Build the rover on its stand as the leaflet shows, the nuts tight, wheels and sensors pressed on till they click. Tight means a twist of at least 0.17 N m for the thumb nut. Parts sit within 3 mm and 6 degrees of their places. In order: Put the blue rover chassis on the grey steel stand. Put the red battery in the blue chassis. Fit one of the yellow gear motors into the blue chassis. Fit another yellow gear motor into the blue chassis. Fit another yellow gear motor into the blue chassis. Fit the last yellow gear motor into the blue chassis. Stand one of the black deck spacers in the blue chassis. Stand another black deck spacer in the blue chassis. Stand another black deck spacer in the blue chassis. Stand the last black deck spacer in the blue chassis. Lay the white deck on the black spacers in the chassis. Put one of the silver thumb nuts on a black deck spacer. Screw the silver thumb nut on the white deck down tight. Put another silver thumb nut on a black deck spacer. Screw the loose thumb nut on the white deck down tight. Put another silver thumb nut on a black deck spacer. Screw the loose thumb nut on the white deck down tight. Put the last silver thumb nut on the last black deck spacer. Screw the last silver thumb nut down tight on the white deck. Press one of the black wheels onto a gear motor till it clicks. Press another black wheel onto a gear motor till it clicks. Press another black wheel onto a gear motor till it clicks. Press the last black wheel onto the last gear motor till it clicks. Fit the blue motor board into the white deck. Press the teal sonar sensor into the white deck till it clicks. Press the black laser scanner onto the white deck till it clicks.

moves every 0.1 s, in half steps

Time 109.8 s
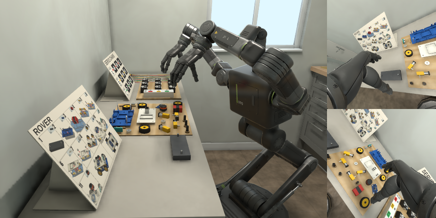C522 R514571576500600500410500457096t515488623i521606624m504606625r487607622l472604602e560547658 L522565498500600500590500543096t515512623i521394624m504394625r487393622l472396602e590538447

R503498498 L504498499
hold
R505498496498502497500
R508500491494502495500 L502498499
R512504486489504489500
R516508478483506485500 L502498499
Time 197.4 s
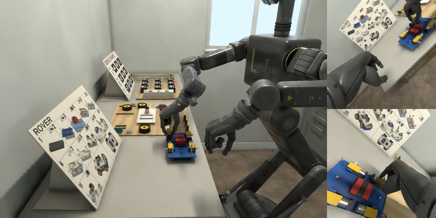C522 R505618483501600501400501497007t515531624i515560626m507546563r490543556l478542551e535564564 L541596410500600500597500477015t515474624i516432625m506456574r490460566l479461560e640539388

R501522502
R501520502
R501512502
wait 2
Rt501508498i501493498
R501496502t500503499i500497499
Rt500499500i500501500
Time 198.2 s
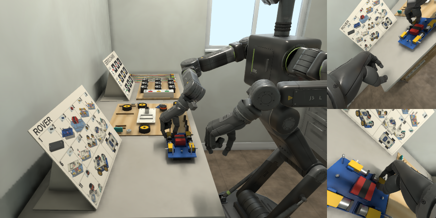C522 R505622483500600501400500497008t515530624i515561626m507546563r490543556l478542551e535567563 L541596410500600500597500477015t515474624i516432625m506456574r490460566l479461560e640539388

Rt500499500i500501500
Rt500498500i500502500
Rt500498500i500502500
Rt500495500i499507500m500500502r500499501l500499501
Rt500496500i499505500m500498506r500499502l500500503
Rt500498500m500499504r500498506l500499504
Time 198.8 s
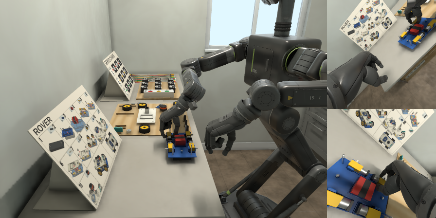C522 R505621483500600501400500497016t515525625i515568626m507545565r490542557l478542552e535566563 L541596410500600500597500477015t515474624i516432625m506456574r490460566l479461560e640539388

R502496503i500500499m500499506r500499504l501498506
R502482503t500501500m500501504r500499507
R500466503m499501504r500499505l500500502
R500456503m499500502r500499503l500500502
R502458503m500500502r500500501e493474498
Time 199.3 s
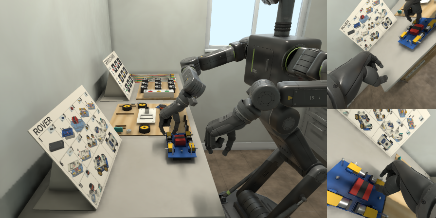C522 R505616483500600501400500497015t515526625i515568625m506544571r490540565l478540558e535564564 L541596410500600500597500477015t515474624i516432625m506456574r490460566l479461560e640539388

R502472503m500500502
Rm500500502l501499501
hold
Rm500499501
hold
R501496502
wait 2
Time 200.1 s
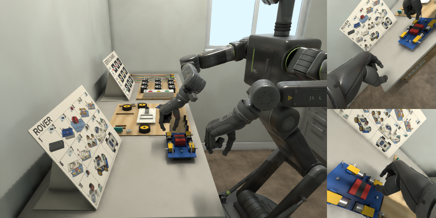C522 R505613483500600501400501497015t515526625i515568625m506543574r490540566l479539560e534562564 L541596410500600500597500477015t515474624i516432625m506456574r490460566l479461560e640539388

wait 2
Rt500496501i500506502m500500505
Rt500485502i500518502m499504521
Rt500472500i506529500m498525542
Rt500468498i506527498m497549544
Rt500477497i506518498m501552527
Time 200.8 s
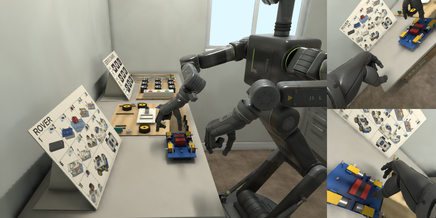C522 R505613483500600501400500497067t515500625i519597626m504566618r490540566l479539560e534562564 L541596410500600500597500477015t515474624i516432625m506456574r490460566l479461560e640539388

Ri504509498m502539508
Rm502519500
Rm501508499
R500496507500502500500t500502501i501497501m500497500
R505486536500506500500t500507501i501491501m500490500
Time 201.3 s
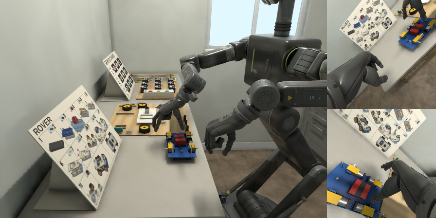C522 R505613483501600501400501497096t515489623i523604625m506605625r490540566l479539560e534562564 L541596410500600500597500477015t515474624i516432625m506456574r490460566l479461560e640539388

R508474572500512500500t500511501i500488500m500488500
R512472607498518501500t500513501i500490500m500489500
R515478627498522501500i500491500m500488500e494496600
R517486641500524500500i500489500m500488500e501496610
R517490641502526499500t500503499i500490500m500488500e508496612
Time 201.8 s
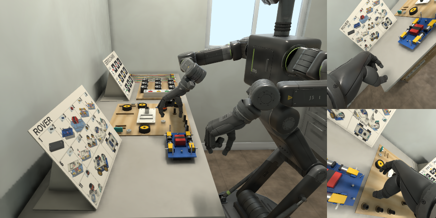C522 R508608512499600500401499514064t515504625i524584626m506583626r490540566l479539560e533561586 L541596410500600500597500477015t515474624i516432625m506456574r490460566l479461560e640539388

R517496641500526497500t500508499i500490499m500488499e518500612
R517498641500528497500t500509500i500489500m500488500e527500613
R517502641500528500500t500509500i500488500m500489500e535498612
R517508641500526500500t500510500i500493500m500495500e545496607
R517516641502526499500t500510500i500494500m500496500e554496613
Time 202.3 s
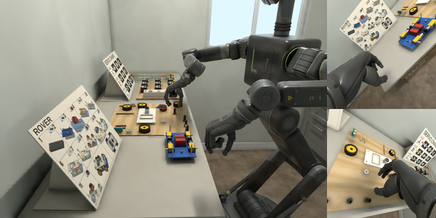C522 R513608546500600499407500536036t515517625i524569625m506568625r490540566l479539560e540561614 L541596410500600500597500477015t515474624i516432625m506456574r490460566l479461560e640539388

R517522633502524499500t500511500i500497500e561494605
R513534611502520499500t500502499i500497499m500497499l500500499
R509544581500514500500t501506498i500496499m500496499r500500498l500500498
R505532542500508500500t500502500i500499500m501500500r500500501l500501500
R502514516t500506500i500499500m500499500r500501500l501500500
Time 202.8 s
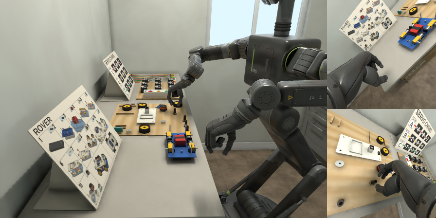C522 R515616567500600499412500548023t515526624i524564625m506564625r490540565l479539559e553561632 L541595410500600500597500477015t515474624i516432625m506456574r490460566l479461560e640539388

Rt500508499i500498499m500498499r500500497l500500498
Rt500501500i500502500m500502500r500500501l500500501
Rl500500501
Rt500496501i500503501m500503501r500500502
hold
R498500501
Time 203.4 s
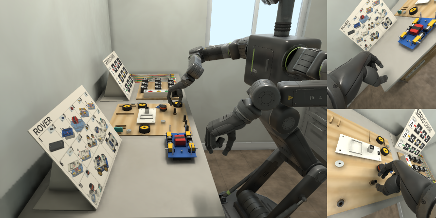C522 R515616567500600500412500548024t515528624i524566625m506567625r490540566l479539560e553561632 L541596410500600500597500477015t515474624i516432625m506456574r490460566l479461560e640539388

hold
hold
hold
R500518500
R500534497t500504500i500497500m500497500
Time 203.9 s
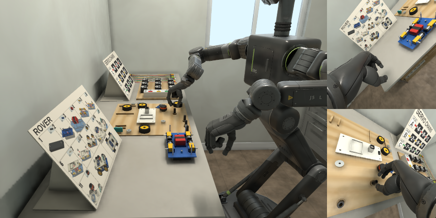C522 R515619567500600500412500548024t515527624i524566625m506567625r490540566l479539560e553561632 L541596410500600500597500477015t515474624i516432625m506456574r490460566l479461560e640539388

R500540497t500506500i500495500m500495500
R500530500i500495500m500495500
R501518502t500505500i500495500m500495500
Rt500504500i500495500m500495500
Rt500504500i500495500m500495500
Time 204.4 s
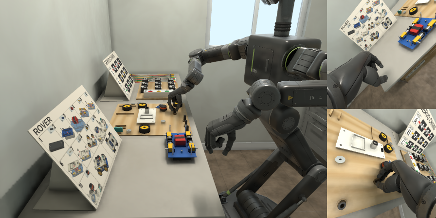C522 R515624566500600500412500548009t515535624i524559626m506559625r490540566l479539560e553565631 L541596410500600500597500477015t515474624i516432625m506456574r490460566l479461560e640539388

Rt500504500i500495500m500495500
Rt499500500i500494500m500495500
Rt500503499i500498499m500499499
Rt501509497i499498498m500498498r500500498l500500498
R498496501t501512496m500498498r500500497
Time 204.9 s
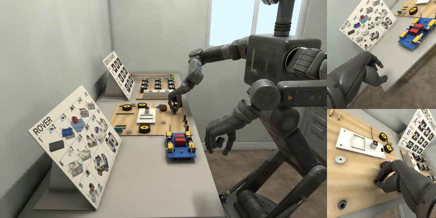C522 R515624566500600500412500548004t515537624i524556625m506556625r490540565l479539558e553565631 L541596410500600500597500477015t515474624i516432625m506456574r490460566l479461560e640539388

R498484501t501510497i499497499r500500497l501500497
R498474501i499495498m500496498r500500497
R501478502r500500497l501501498
Rr500500497l500500498
hold
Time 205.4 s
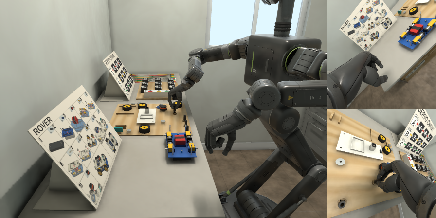C522 R515621566500600500412500548004t515537624i524556625m507556625r490540560l479540555e553563632 L541596410500600500597500477015t515474624i516432625m506456574r490460566l479461560e640539388

Ri499496499r500500497l500500498
hold
R499490483500496500500r500501498l500501498
R497474450500484500500e472494466
R494462411500472500500e453492443
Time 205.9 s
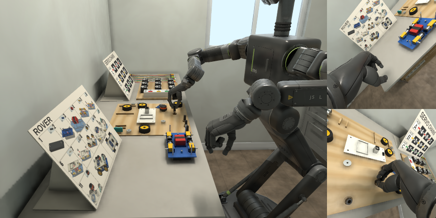C522 R515617560500600500409500542004t515537624i524556625m507556625r491541558l479540552e551563629 L541595410500600500597500477015t515474624i516432625m506456574r490460566l479461560e640539388

R491460383502464499500i499495499r499501499l500501499e443494420
R491464368500460497500e443496410
R492464362499456498500e450492405
R493466364498452501500r500501499l500501499e458488409
R493468364498450501500e464486407
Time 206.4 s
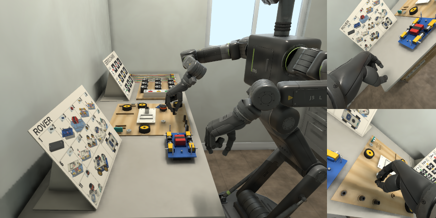C522 R512609527501600500400501506003t515537624i524556626m507556625r490542556l478542551e537561607 L541596410500600500597500477015t515474624i516432625m506456574r490460566l479461560e640539388

R493472364498450501500e469486408
R493472364497448500500e476484407
R494474361497448500500e482484405
R492476362497448500500e488484403
R492480362498450501500e494486401
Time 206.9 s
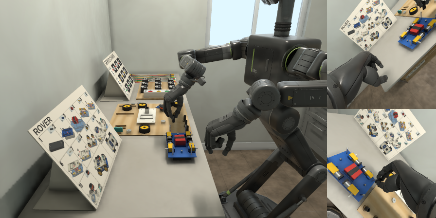C522 R510603492501600501407501463003t515537624i524556626m507556625r490542556l478542551e532557583 L541596410500600500597500477015t515474624i516432625m506456574r490460566l479461560e640539388

R492482362497452502500e502490398
R492486362496454501500e508490393
R492490362497456500500e517492388
R492504375498460501500e525498392
R495520398497468502500e529508410
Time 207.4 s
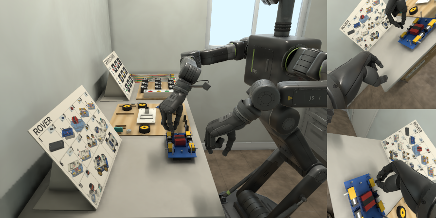C522 R508602458501600501427502431003t515537624i524556626m507556625r490542556l478542551e534554556 L541596410500600500597500477015t515474624i516432625m506456574r490460566l479461560e640539388

R497526434497478502500
R499516473
hold
hold
hold
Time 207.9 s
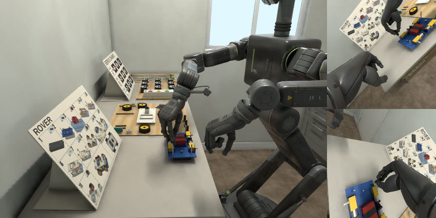C522 R508605452500600500432500427003t515537624i524556626m507556625r490542556l478542551e537556549 L541596410500600500597500477015t515474624i516432625m506456574r490460566l479461560e640539388

R505502504
R508506504497500500500
R508504504
R504504505
R502510503
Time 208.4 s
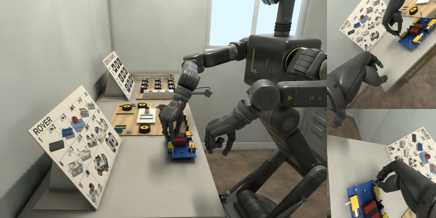C522 R509606452500600499432499427003t515537624i524556626m507556625r490542556l478542551e537557550 L541596410500600500597500477015t515474624i516432625m506456574r490460566l479461560e640539388

R501520502
R501530502
R501536502
R502536503
R502534503
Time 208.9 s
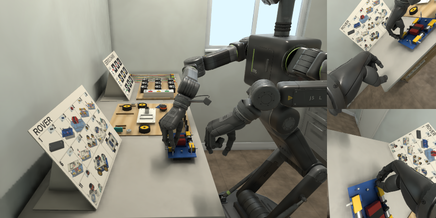C522 R509614452501600499432500427003t515537624i524556626m507556625r490542556l478542551e538561549 L541596410500600500597500477015t515474624i516432625m506456574r490460566l479461560e640539388

R501528502
R501522502
R501512502t502508498i498495498m499496499r500501500
hold
hold
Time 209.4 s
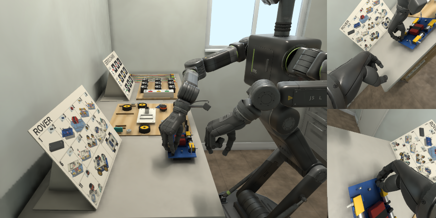C522 R509619452501600499432500427004t516537625i523555625m506555625r490543556l478542551e539564549 L541596410500600500597500477015t515474624i516432625m506456574r490460566l479461560e640539388

hold
hold
R502498503
hold
R502498503
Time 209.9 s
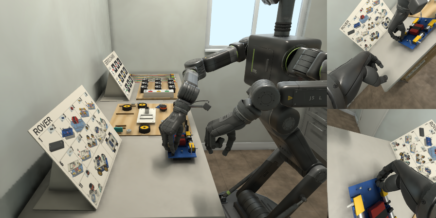C522 R509619452501600499432500427004t516537625i523556626m506555625r490543556l478542551e539564549 L541596410500600500597500477015t515474624i516432625m506456574r490460566l479461560e640539388

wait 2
R502496503t500505499i500498499m500499500
Rt499500500i500499500m500499500
Rt500499500i500501500m500501500
R501496502t500498500i499501500m500502500
Rt500498500i500502500m500503500
